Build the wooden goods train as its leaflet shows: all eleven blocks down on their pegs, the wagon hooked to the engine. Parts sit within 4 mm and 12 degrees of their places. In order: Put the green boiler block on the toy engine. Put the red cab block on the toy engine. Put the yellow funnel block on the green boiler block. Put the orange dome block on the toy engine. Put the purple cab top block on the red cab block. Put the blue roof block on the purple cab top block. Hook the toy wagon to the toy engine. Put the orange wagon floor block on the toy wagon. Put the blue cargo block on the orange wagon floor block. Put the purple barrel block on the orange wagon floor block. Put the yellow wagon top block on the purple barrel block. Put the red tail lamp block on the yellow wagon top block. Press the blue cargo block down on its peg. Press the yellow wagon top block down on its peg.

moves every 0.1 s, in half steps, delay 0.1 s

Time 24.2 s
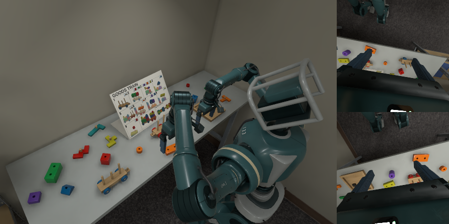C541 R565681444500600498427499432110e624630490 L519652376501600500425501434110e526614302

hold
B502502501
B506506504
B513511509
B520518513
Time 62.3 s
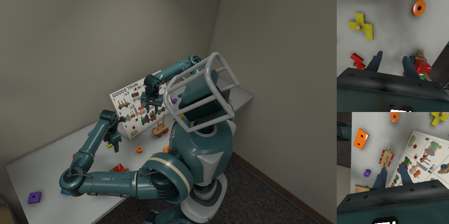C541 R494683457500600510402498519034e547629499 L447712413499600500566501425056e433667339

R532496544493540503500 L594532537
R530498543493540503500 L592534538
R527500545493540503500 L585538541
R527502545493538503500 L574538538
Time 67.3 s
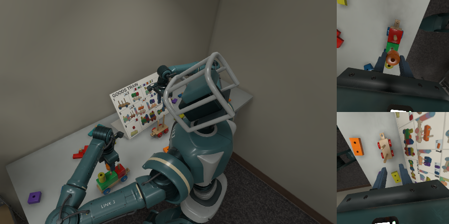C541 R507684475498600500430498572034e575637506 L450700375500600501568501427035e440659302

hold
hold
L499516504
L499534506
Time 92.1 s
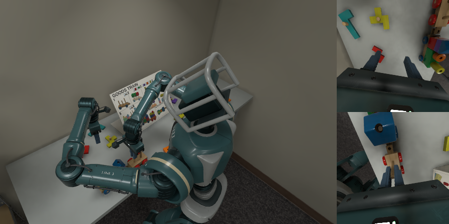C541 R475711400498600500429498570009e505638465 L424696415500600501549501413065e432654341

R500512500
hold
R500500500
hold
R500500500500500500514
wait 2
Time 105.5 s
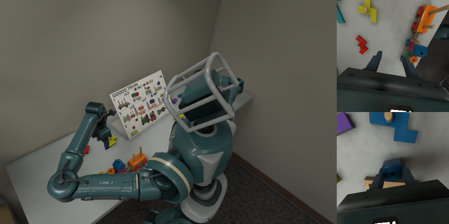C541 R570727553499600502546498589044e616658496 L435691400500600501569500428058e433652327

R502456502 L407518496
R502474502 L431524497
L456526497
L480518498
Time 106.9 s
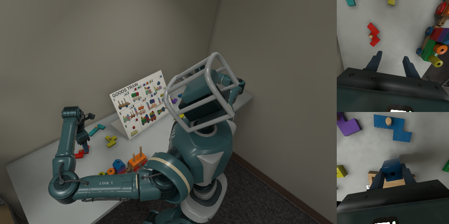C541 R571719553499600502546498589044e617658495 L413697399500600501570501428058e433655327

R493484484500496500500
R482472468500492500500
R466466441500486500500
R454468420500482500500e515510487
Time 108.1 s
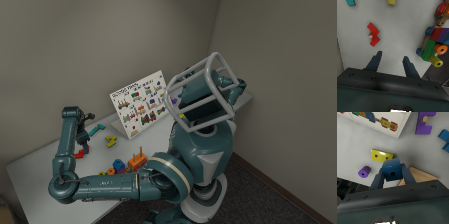C541 R544704510498600502512498599044e618658494 L413697399500600501570501428058e433655327

R438478399500478500500
R438474397498478500500
R438476397498478500500e423458535
R438480399498478502500e410448530
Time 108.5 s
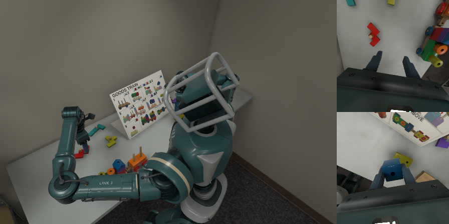C541 R532700489499600502497498600044e607653501 L413697399500600501570501428058e433655327

R437480401500478502500e398446525
R437478401500478500500
R434480398498478500500
R434482396498478502500
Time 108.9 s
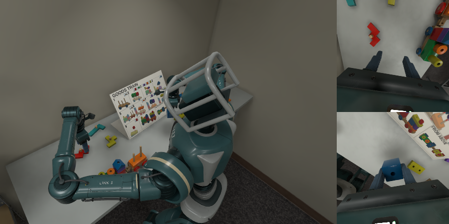C541 R519695468499600502481498598044e586642506 L413697399500600501570501428058e433655327

R436482398498478502500e374452485
R438478397498478502500e373450471
R436474400500478500500e374454459
R433474404500478500500e381464452
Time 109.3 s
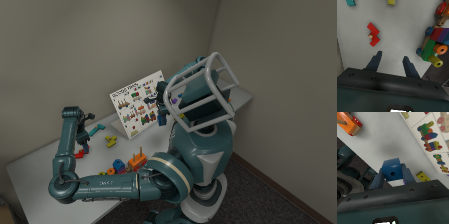C541 R507691447498600501465498594044e559632504 L413697399500600501570501428058e433655327

R432476406498478502500e390470442
R433476402498478502500
R435478402500478502500
R435482402500478500500
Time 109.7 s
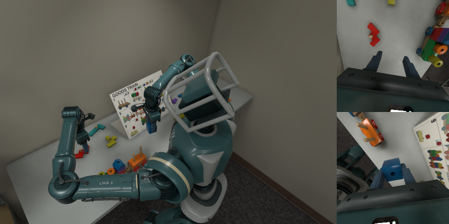C541 R493686428498600501451498587044e535625492 L413697399500600501570501428058e433655327

R437488405500478500500
R439498405498478502500
R445520413498480502500
R453542424500480502500
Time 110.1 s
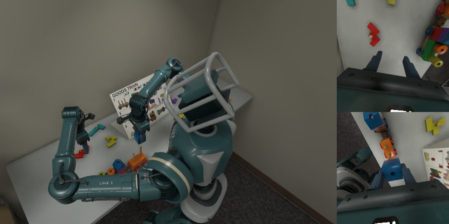C541 R480685408498600500438499578044e517624475 L413697399500600501570501428058e433655327

R469550454500484502500
R486546481500490502500
R496528499
R500510502500498502500
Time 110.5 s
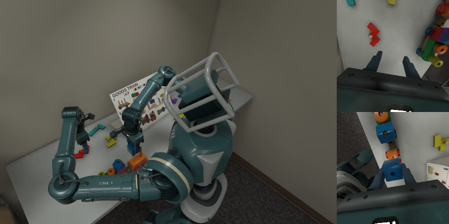C541 R475694399498600500431499572044e508629465 L413697399500600501570501428058e433655327

hold
hold
R498508502
R498516502
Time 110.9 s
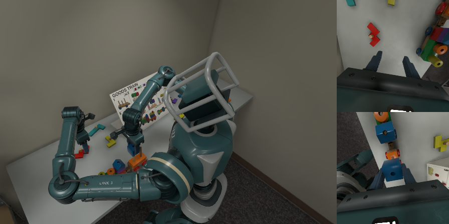C541 R475695399497600500430498572044e508630465 L413697399500600501570501428058e433655327

R498520502
R500520500
R500518500
R500516498
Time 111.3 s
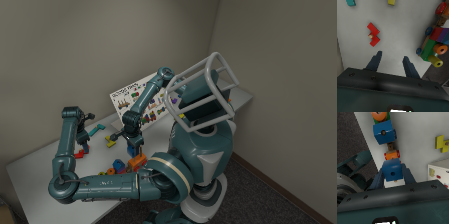C541 R475699400497600500430498572044e507632465 L413697399500600501570501428058e433655327

R500510500
hold
hold
hold
R500514500e499498496
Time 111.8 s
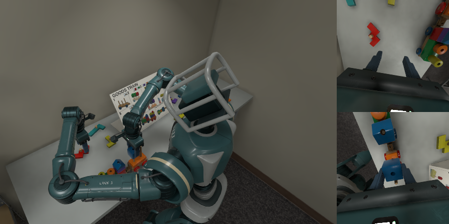C541 R475701400497600500430498572044e507633465 L413697399500600501570501428058e433655327

R498530500
R500546502
R499550504
R499546504
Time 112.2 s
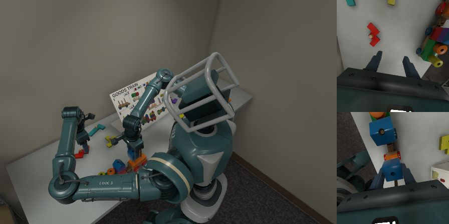C541 R475706400497600500430498572044e506635465 L413697399500600501570501428058e433655327

R500532502500500500514
R500518500
R500506500
hold
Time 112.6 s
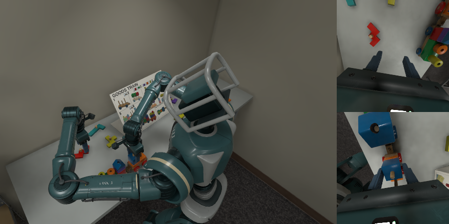C541 R475713400498600500430498572056e505638465 L413697399500600501570501428058e433655327

hold
hold
R500480500
R502460502500498500500
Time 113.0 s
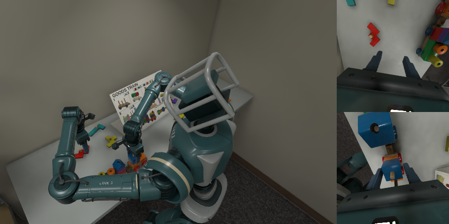C541 R475713400498600500430498572058e505638465 L413697399500600501570501428058e433655327

R518446520498492500500
R539444545498484502500
R558452564497480503500
R570466574497476503504
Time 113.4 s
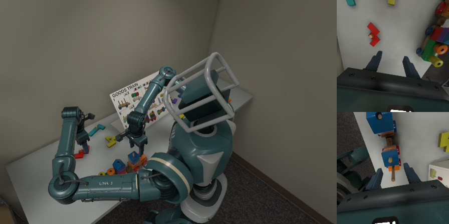C541 R480702406496600499425498566058e510633471 L413697399500600501570501428058e433655327

R575476578496474501500
R579480578496474501500
R580486576496474501500
R581490579496474501500e613506573
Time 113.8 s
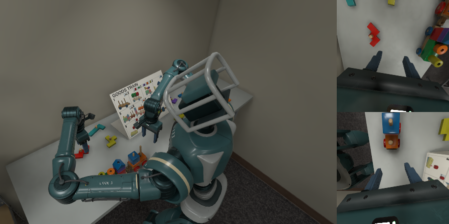C541 R495697422495600495414498552062e527632489 L413697399500600501570501428058e433655327

R583490581496474501500
R579490580496474501503
R577488578496474501500
R575486578496474499500
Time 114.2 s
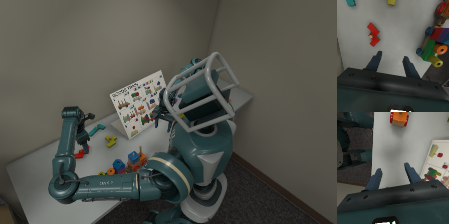C541 R512695439494599490406498535065e552635503 L413697399500600501570501428058e433655327

R576482576496474499497
R577482580496474499500
R576486582496474499500
R578496582496474499500
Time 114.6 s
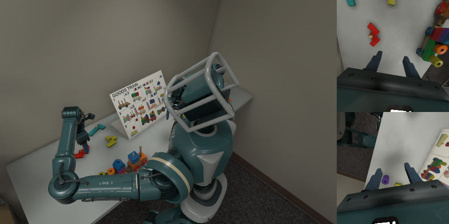C541 R527691455495599486402498517062e584643507 L413697399500600501570501428058e433655327

R575512578494474499500
R568532572494474499500
R558560562496474499500
R551582550497474497500
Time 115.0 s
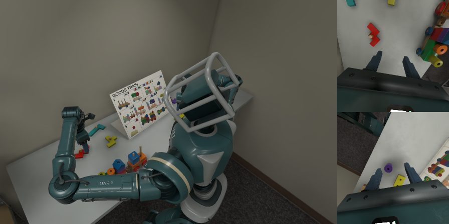C541 R542695470498598481400498499062e611654499 L413697399500600501570501428058e433655327

R538590533497476497500e542518468
R524590520496478499500e522510482
R512572509498482500500e503504495
R505550503498488498500e497502503
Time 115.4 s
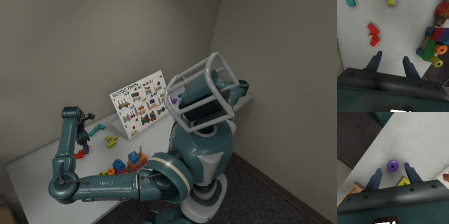C541 R548714476502597478402498482062e621658492 L413697399500600501570501428058e433655327

R502526500500494500500e496504501
hold
hold
hold
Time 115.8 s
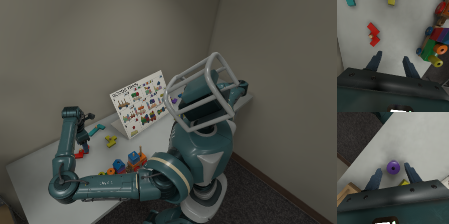C541 R549719477503597478402498478062e621658492 L413697399500600501570501428058e433655327

R500522500
R500544500
R500552500
R500544500
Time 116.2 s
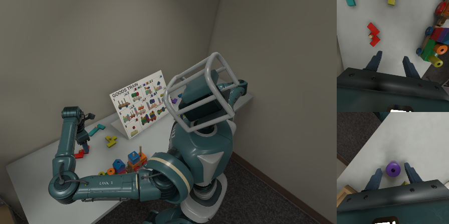C541 R549724477503597478402498478062e620658493 L413697399500600501570501428058e433655327

R502528500
hold
R500502500
R500500500500500500470
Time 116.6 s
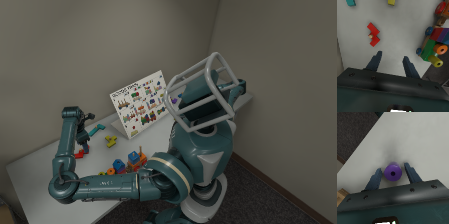C541 R549729477503597478402498478062e619658494 L413697399500600501570501428058e433655327

hold
hold
hold
hold
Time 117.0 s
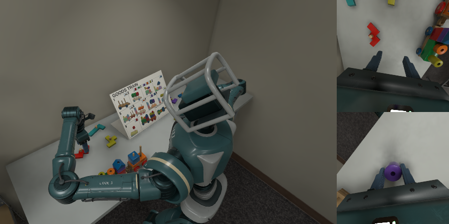C541 R549729477503597478402498478041e619658494 L413697399500600501570501428058e433655327

hold
R498496500
R498480500
R498460502500500500490
R500452502
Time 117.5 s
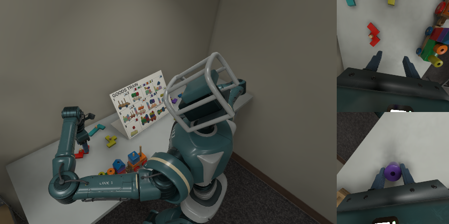C541 R549728477503597478402498478040e619658493 L413697399500600501570501428058e433655327

R502456502
R502474502
hold
hold
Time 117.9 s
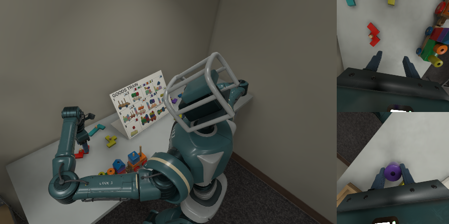C541 R549719477503597478402498478040e621658492 L413697399500600501570501428058e433655327

hold
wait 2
R487486493500506500500
R471470483500514500500
R446460468500520500500
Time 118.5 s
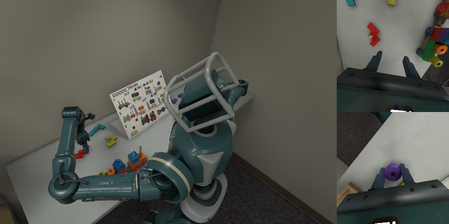C541 R548718477503597478402498480040e620658493 L413697399500600501570501428058e433655327

R426458453500526500500
R411458446500530500500
R406456443500532500500
R408460441500534502500e384460536
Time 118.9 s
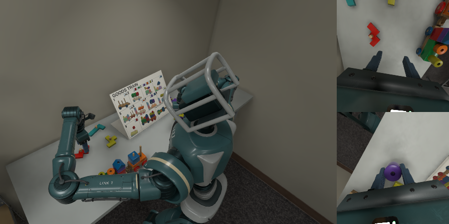C541 R534710468499598478400499497040e605654502 L413697399500600501570501428058e433655327

R407462437500534502500e376452525
R410466432498534502500
R414470426498532500500
R419470419500532502500
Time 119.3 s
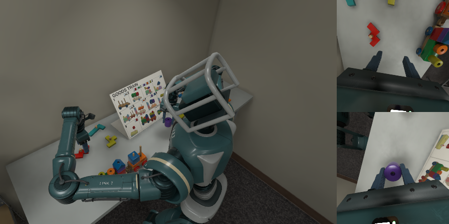C541 R515702455494598479402499521040e579645508 L413697399500600501570501428058e433655327

R425468412500534502500
R430464409500534502500e381452464
R436464408500532502500e389450454
R442468408500532502500e397452445
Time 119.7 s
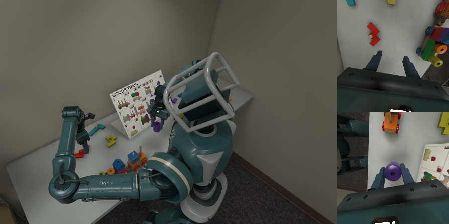C541 R500695437489598481410499543040e552636503 L413697399500600501570501428058e433655327

R448472409498534500500e405456437
R448476409498532500500
R449482413500528502500
R459496432500524502500
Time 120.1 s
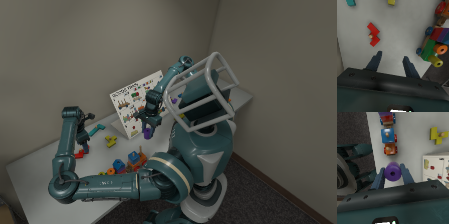C541 R489689418486598484422499563040e532627491 L413697399500600501570501428058e433655327

R473508455500518502500
R488510481
hold
hold
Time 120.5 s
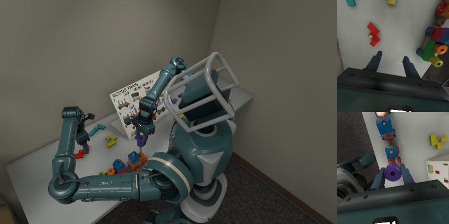C541 R483690407483597486431498572040e522624481 L413697399500600501570501428058e433655327

hold
R498508502
R496516501
R498520500
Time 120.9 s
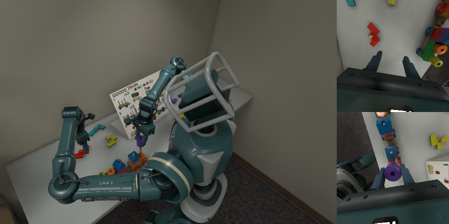C541 R482690407482597486431498572040e522625481 L413697399500600501570501428058e433655327

R498520500
R500518500
R500516500
R502510500
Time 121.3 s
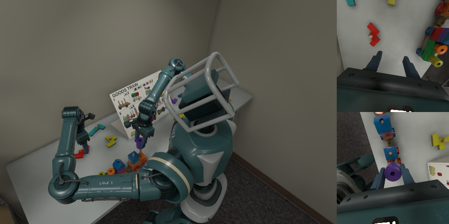C541 R482694407483597486430498572040e521627481 L413697399500600501570501428058e433655327

hold
hold
hold
R500514500
R498530500
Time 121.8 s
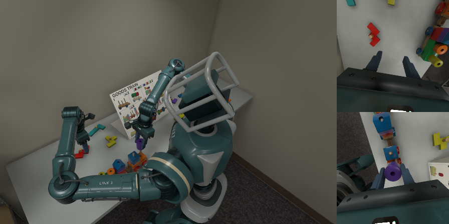C541 R482696407483597486430498572040e521627481 L413697399500600501570501428058e433655327

R498548498
R498554498e485520493
R500558500e487522495
R500552502e488522497
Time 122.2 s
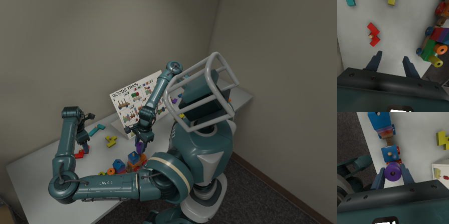C541 R482704407483597486430498572040e518631481 L413697399500600501570501428058e433655327

R500542502e490522498
R500534502500500500515e494516501 L500500500
R500518502
hold
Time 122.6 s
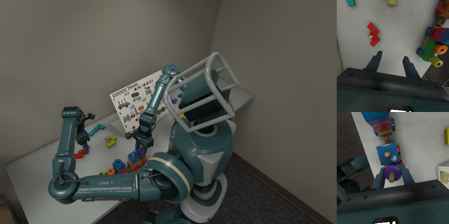C541 R482714407483597486430498572040e516635480 L413697399500600501570501428058e433655327

hold
R500500500
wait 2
R502482500
R505464505500500500504
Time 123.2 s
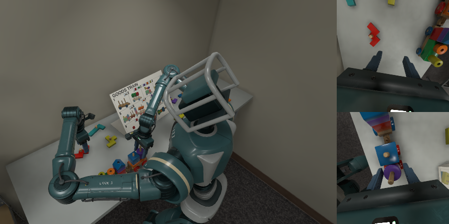C541 R482714408483597486430498572055e516636480 L413697399500600501570501428058e433655327

R518456529500498498500
R535462555503498497500
R549478576503496497500
R555496586503496497500
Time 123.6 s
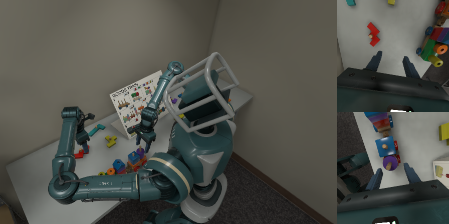C541 R486707413484598486430498571059e523632485 L413697399500600501570501428058e433655327

R559508595505496495500e592506565
R559514597505494495505e596510556
R559518599505494495500e607514554
R559522599505494495503e611522546
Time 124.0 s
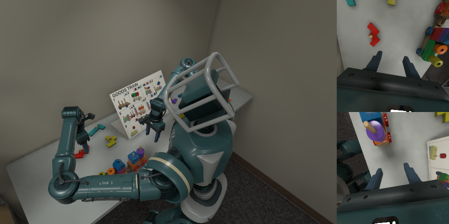C541 R497707432487598488427498569059e542633498 L413697399500600501570501428058e433655327

R555518596505496495500e607524533
R554514591505496495500e611524526
R558514592505496495500e615528517
R562518593505494495503e621532510
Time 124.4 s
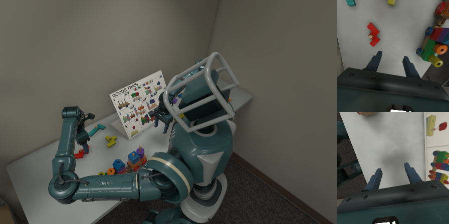C541 R509711452490599491425499566062e565638506 L413697399500600501570501428058e433655327

R563520595505494495500
R564522593507494495500
R560520593507496495500
R557520594505496495500
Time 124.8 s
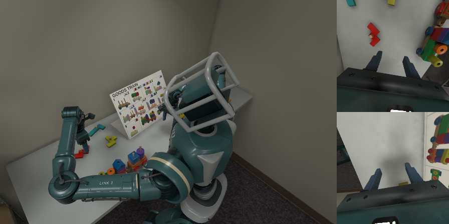C541 R522714471493600493422499563065e590646506 L413697399500600501570501428058e433655327

R555520596505496495500
R554524593507496495500
R551526589507496497500
R546528581505496497500
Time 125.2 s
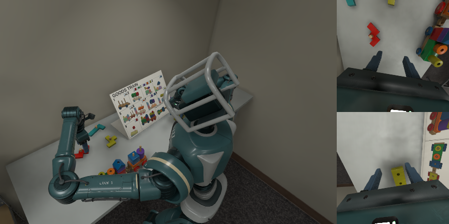C541 R534719490496600497420499560065e608654500 L413697399500600501570501428058e433655327

R534528561505496497500
R521524537
R509514516
hold
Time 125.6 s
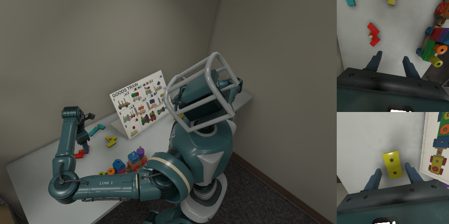C541 R541724503497600499419498558065e614657497 L413697399500600501570501428058e433655327

hold
hold
R498516500
R498532498
